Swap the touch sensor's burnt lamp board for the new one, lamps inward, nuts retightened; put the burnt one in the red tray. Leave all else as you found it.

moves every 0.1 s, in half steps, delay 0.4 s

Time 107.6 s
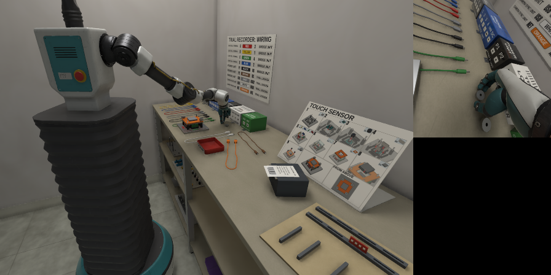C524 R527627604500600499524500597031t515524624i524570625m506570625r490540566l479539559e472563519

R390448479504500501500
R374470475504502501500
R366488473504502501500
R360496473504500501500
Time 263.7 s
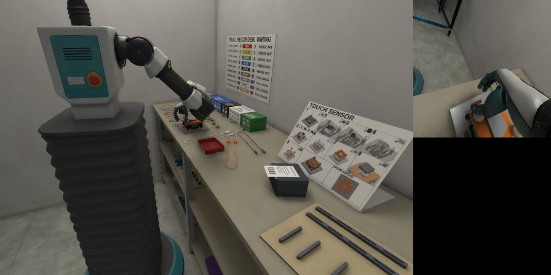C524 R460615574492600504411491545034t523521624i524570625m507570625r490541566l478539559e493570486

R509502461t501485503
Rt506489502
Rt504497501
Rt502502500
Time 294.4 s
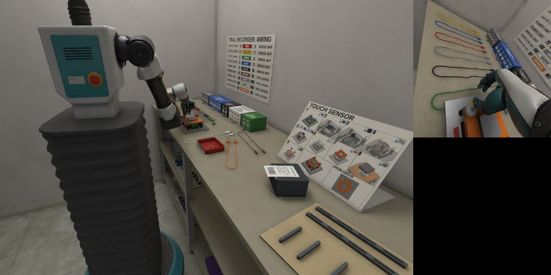C524 R467614597502600509527490596020t517535622i524570626m507570625r490540566l478539560e458587491

Rt504497501
Rt502502500
Rt501505500
hold
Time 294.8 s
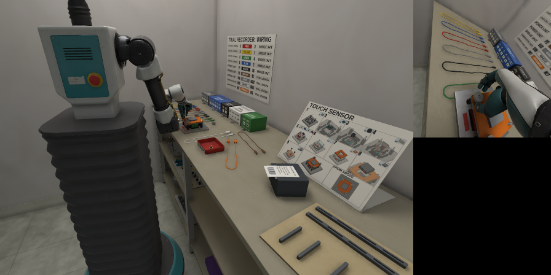C524 R462615592502600509527491596034t512521624i524570626m507570625r490540566l478539560e454589487

R492496503
R479496521
R478496539
R499496552t501503499
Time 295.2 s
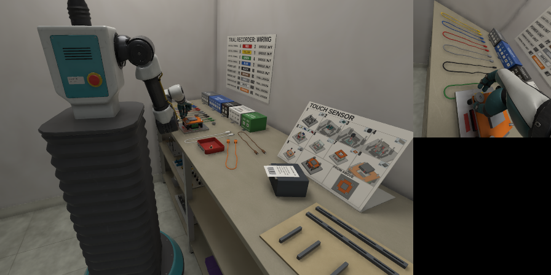C524 R462615592502600509527491596033t515522625i524570626m507570625r490540566l478539560e454589487

R524498546t500506499
R545498522t499507498
R546498488t497504499
R530496458
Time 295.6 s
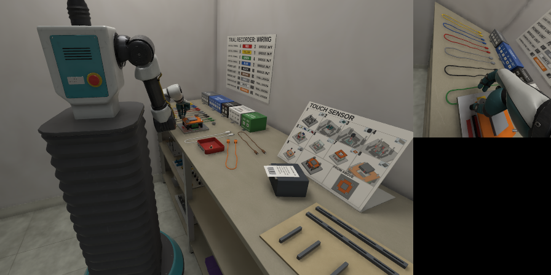C524 R459615597502600508527491596036t515519625i524570626m507570625r490540566l478539560e450588491

R502496444t497498500
R473498450t497494501
R456500466t500491502
R466498485t502491502
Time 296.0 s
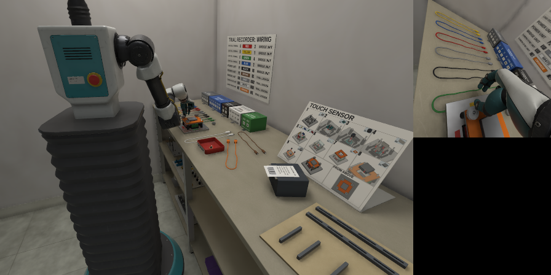C524 R466615601502600508527491596026t517529623i524570626m507570625r490540566l478539560e456586495

Rt506495501
Rt503499500
Rt502501500
Rt500502500
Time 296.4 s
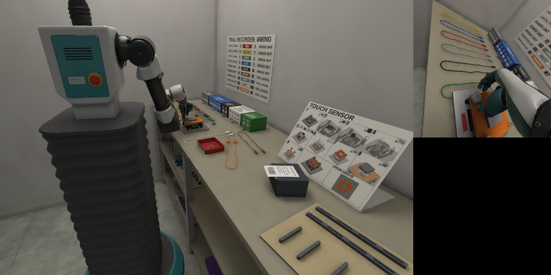C524 R462615592502600509527491596032t512523624i524570626m507570625r490540566l478539560e454589487

hold
R491498505
R479498523
R478498541
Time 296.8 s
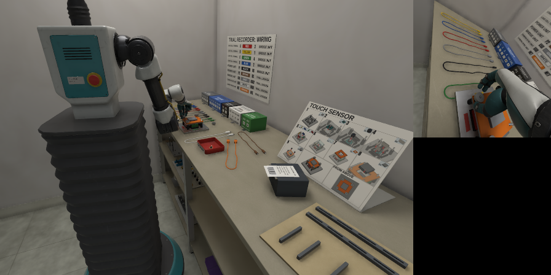C524 R462615592502600509527491596033t515522624i524570626m507570625r490540566l478539560e454589487

R499496552t502504500
R524496546
R546496520t499507499
R546498488t497504499
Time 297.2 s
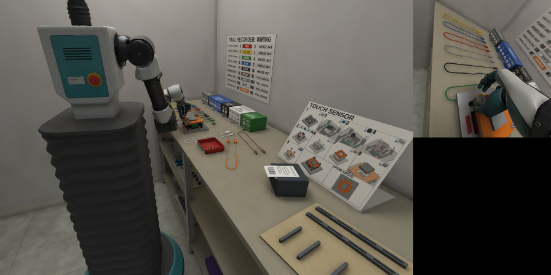C524 R459615595502600508527491596035t514520625i524570626m507570625r490540566l478539560e452588489

R528498457t496501499
R500496443t496498500
R470496451t498495501
R458498468t500492502
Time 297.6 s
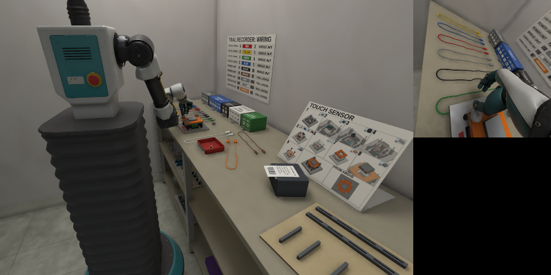C524 R464615602502600508527491596029t517526624i524570626m507570625r490540566l478539560e453586496

R468498485t503491502
R484498496t507495501
Rt504498500
Rt501501500
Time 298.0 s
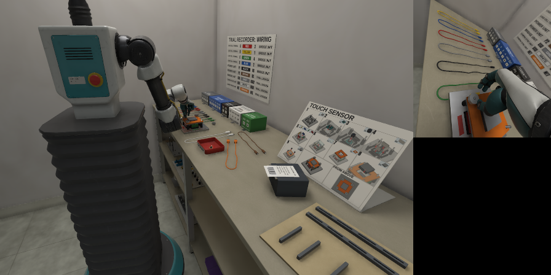C524 R463615593503600509527491596029t509526624i524570626m507570625r490540566l478539560e455588487

Rt500502500
hold
R496496497496496501500
R494494497488484502500
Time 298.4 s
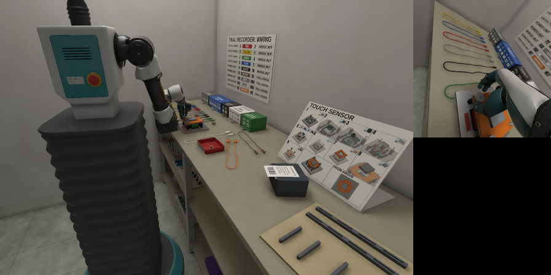C524 R461615592502600509527491596034t515521624i524570626m507570625r490540566l478539560e454589487

R497492495483462504500
R498494498488430500500
R500494498496404499500
R500494498500390500500
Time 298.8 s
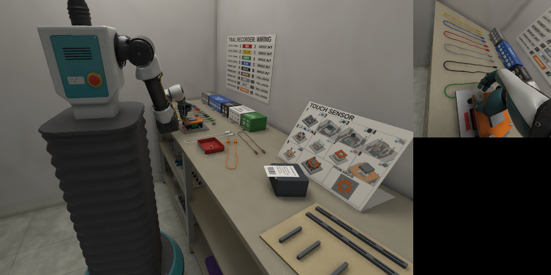C524 R461615592501600505523495597032t515523625i524570626m507570625r490540566l478539560e455588488

R498494498500388502500
R496496499500388502500
R496496501502406502500
R498494502502444502500
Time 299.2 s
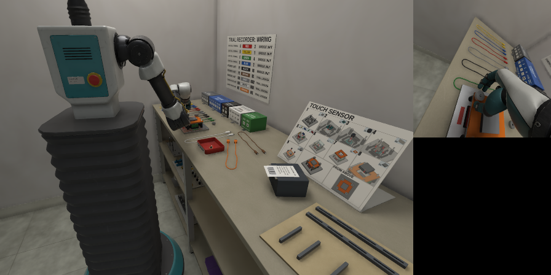C524 R461615591501600500475501597032t515523625i524570626m507570625r490540566l478539560e466584490

hold
hold
Rt499505500i500494500m500495500
hold
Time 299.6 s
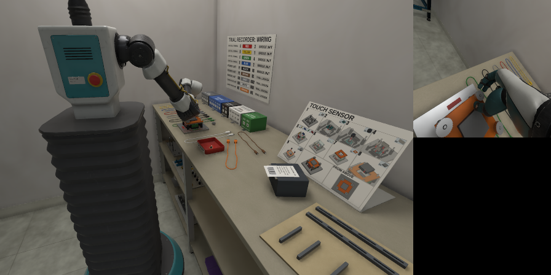C524 R461615592501600500419500559032t516524625i524570626m507570625r490540566l478539560e477576500

Rt499505500i500494500m500495500
Rt499500500i500494500m500495500
Rt500499500i500494500m500495500
Ri500498499m500495500
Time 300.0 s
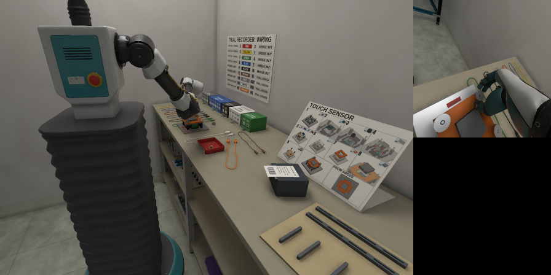C524 R461615591500600500417500556026t515526625i524567626m507568625r490540566l478539560e477575502

Rt500504499i499498499m499500500
Rt500510498i499497499m499499499r500500498l501501498
Rt500512497i499495499m500498498r500500497
Rr500500497l501500497
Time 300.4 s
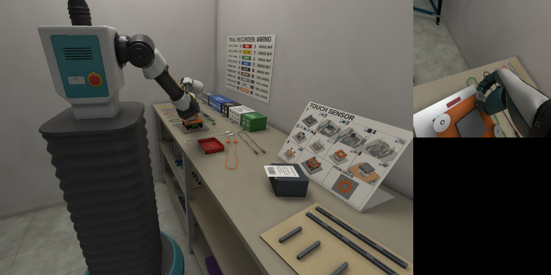C524 R461615592500600500417500556021t515526625i524562626m507562625r490540566l478539560e477575502

R498498498500516500500m500496499r500500497l501500497
R496498497500554500500t500509498i499494498r500500497
R496498497500590500500r500500497l500500498
R498498498500608500500t501509498m500496498r500500497l500500498
R498498500500614500500
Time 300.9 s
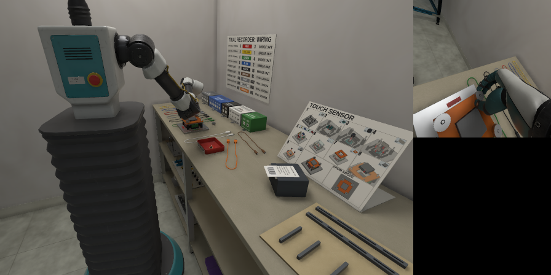C524 R461615591500600500417500556019t515528624i524562626m506562625r490540564l479539558e477575502

R498498500500616498500t503509498r500501497l500501498
R498498500500618498500
R498498500500616498500
R498498498498618498500r500501499l500501499
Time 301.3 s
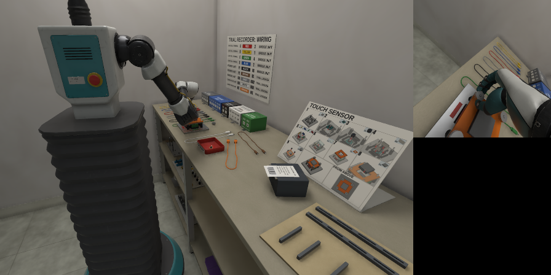C524 R461615591499600500463500593018t514529624i524561625m506563625r490540560l479539554e470583491

R496498497498620498500
R496498499498622498500
R496498499498622498500i499495499r499501499l500501499
R496498497498622498500
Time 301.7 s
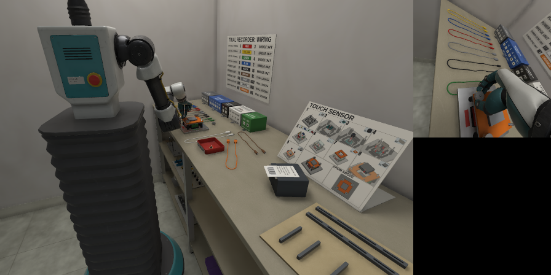C524 R461615591499600500532500595018t514528624i524561625m507563625r490541557l479540552e454588491

R496498497498620498500
R496496497498616500500t502507499i499497499r500501500
R496496497498580500500t501503500i500499500m500498500
Rt500499500i500501500m500501500r500499500
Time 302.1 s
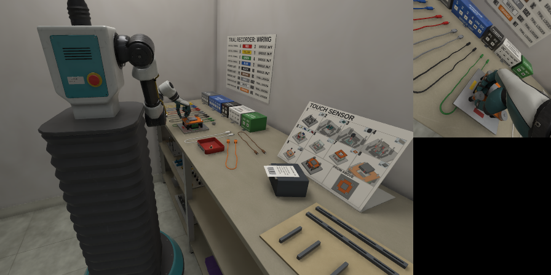C524 R461615592499600501592501540018t514529624i524561625m507563625r490541557l478542551e437584503

R496496497498508500500t500496500i500503500m500503500r500499500
Rt500494500i500505500m500504500
Ri500509500m500506500r500499502l501498502
Rt500498500i500507500m500504500r500499506l500499503
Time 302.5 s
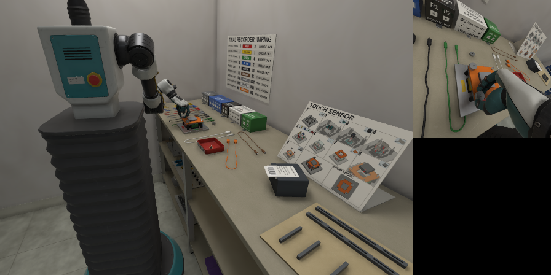C524 R462615592500600501595500468018t514529625i524561626m507564625r490542556l478542551e433574519

Ri500503500r500499505l501498505
Rt501500500l500499503
Rr500500502l501498503
Rr500500502l501499503
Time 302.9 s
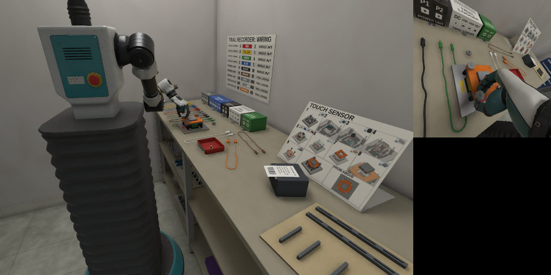C524 R461615592500600500594500465029t514524625i524567626m507568625r490541557l478542551e432573520

Rr500500502
Rr500500502
Rr500500502l500500501
R498496498500480500500r500500502l500500501
R498494498500436502500
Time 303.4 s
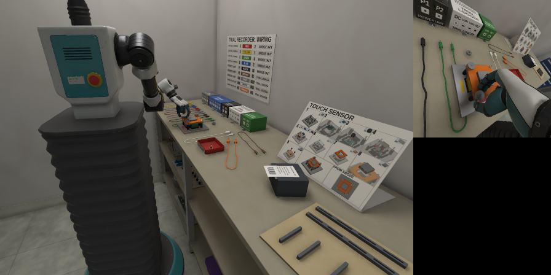C524 R461615592500600500594500465032t515523625i524570626m507570625r490540564l479539558e433573520

R499494496500398502500
R499494496500382500500
R501492496502378498500
R500492498502378498500
R498494498502380500500
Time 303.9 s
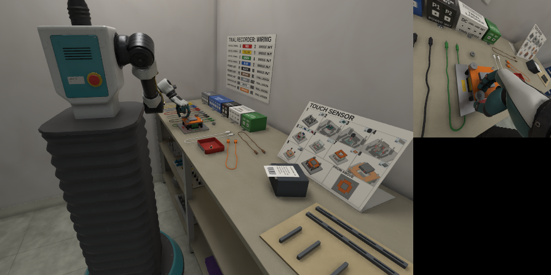C524 R461615592499600500600501491031t515523625i524570626m507569625r490540566l479539559e433579512

R498496500502380500500
R498496500502380500500
R498498500500382502500
R496500497500384502500
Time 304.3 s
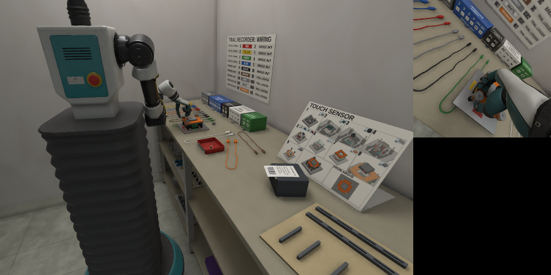C524 R461614591500600499580500560032t515523625i524570626m507570625r490540566l479539559e439586499

R496500497500384502500
R496500497500386502500
R498498500499388504500
R498498500499396504500t500506500i499494500m500495500
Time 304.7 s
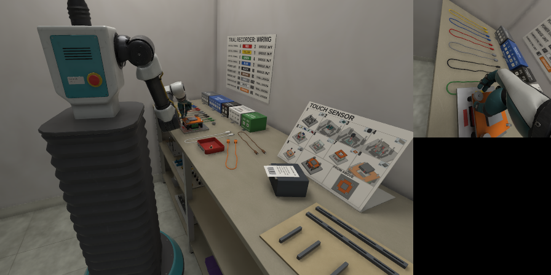C524 R461614591501600499501501600032t515523625i524570626m507570625r490540566l479539559e465585490

R498494502501432504500
R498494500499470504500t500506500i500493500m500495500
Rt500501500i500493500m500495500
R498496498i500494500m500495500
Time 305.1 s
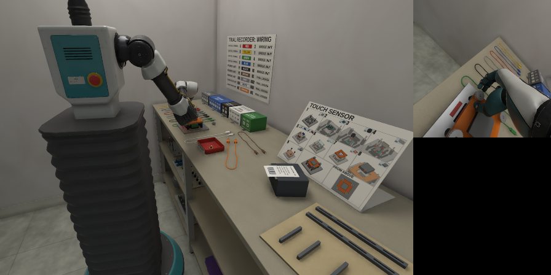C524 R461615591501600500431501572031t515523625i524570626m507570625r490540566l479539559e477576499

Ri500499499m500495500
Rt500505499i499496499m500499500
Rt501510497i499494498m499498498r500500498l500501499
R500496498500508500500t501509498r500500497l501500497
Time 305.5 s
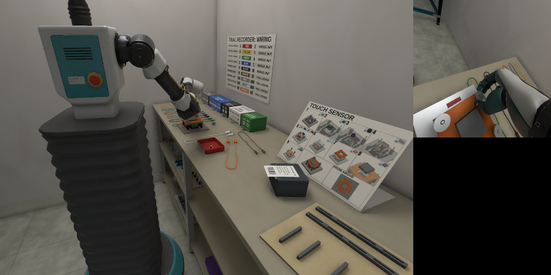C524 R461615591500600500417500555021t515527625i524562626m507563626r490540566l479539559e477574502

R498498498500542498500r500500497
R498498498500580498500r500500497l501500497
R498498498500606498500m500499500r500500497
R498498498500612500500t501508498i499493498m500498500r500500497l500501498
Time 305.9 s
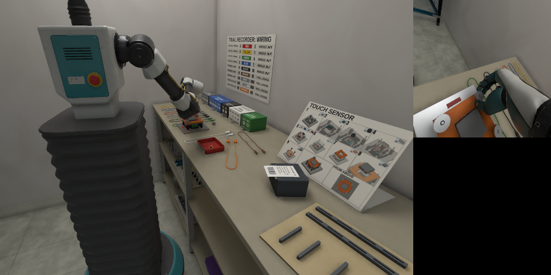C524 R461615591500600500417500556019t515528624i524562626m506562625r490540565l479539559e477574502

R496498497500616500500t502509498r500500497l500501498
R498498500500616498500i498492498m500497499l500501498
R496498499500618498500r500501498l500501498
R496498497500618498500t503509498r500501498l500501498
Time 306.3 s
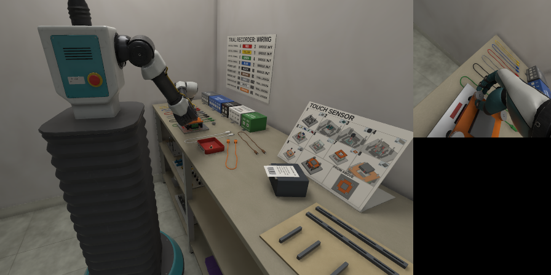C524 R461615591500600499467501595018t514529624i525562626m506562625r490540561l479539555e471582491

R496498497498622498500
R496498499498620498500
R496498499498622498500t504509498r499501499l500501499
R496498497498622498500
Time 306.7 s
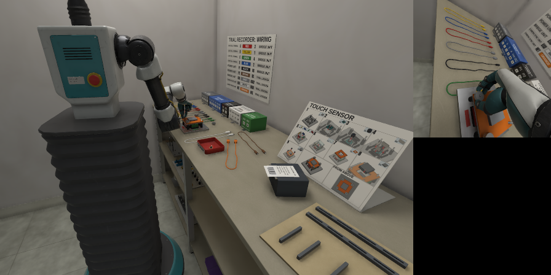C524 R461615591499600500536500593018t513529624i524561626m506562625r490540558l479541553e455587491

R496498497498622500500t508510498r500501499
R497498495496622499500t505508498i499495498m500494498
R497496494496594499500t502504499i499498499m500496499
R497496492496548499500t498499500i500502500m500499499
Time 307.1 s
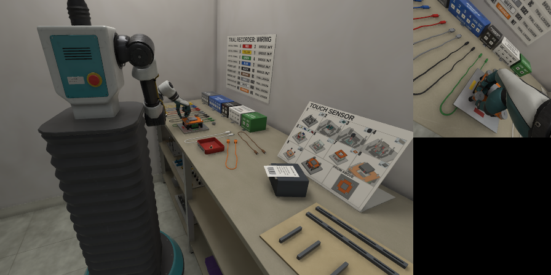C524 R461615592499600501596500527017t513529624i524560626m506564626r490542557l478542551e435583506

R495496489498514500500t496495501i500505501m500501500
Rt498494500i500507500m500503499
Rt499492500i500511500m500506500r500499502l500498502
Rt500495500i499510499m500504500r500498506l500499503
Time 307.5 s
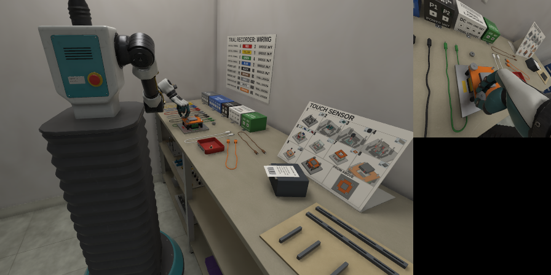C524 R462615593500600500594500466016t516531624i524558625m506566626r490542556l478542551e433573520

Rt501499500i499506500r500499506l501498506
Ri499500500r500500503
Ri500498500r500500502l500500503
Rr500500502l500500502
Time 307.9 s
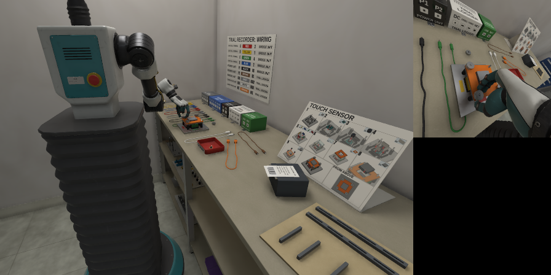C524 R461615591500600500594500465031t514523624i524569626m506570626r490541557l478541552e432573520

hold
Rr500500502l501499502
R498496498r500500502l500500501
R498492498l500500501
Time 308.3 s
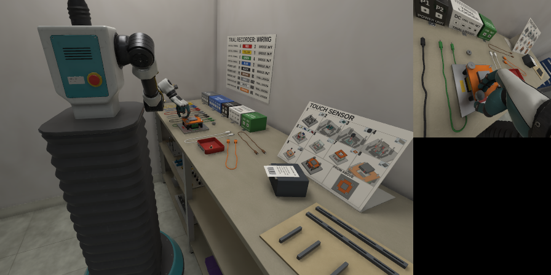C524 R461615592500600500594500465032t514524624i523570625m506570626r490540563l478540557e433573520

R498480498
R508466499500494500500
R546464504500470500500
R586472508500444500500
R616486510500428500500
